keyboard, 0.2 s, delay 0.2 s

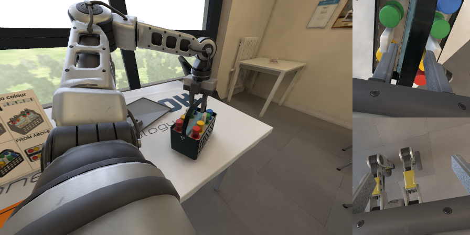R 369 145 -91, 0 100 0, 53 0 -85, 110. L 85 251 415, 0 100 0, 84 0 -55, 38. Base. Head 58 36. Camera 1192, 0 59 81, 100 0 0

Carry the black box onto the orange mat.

L> x38
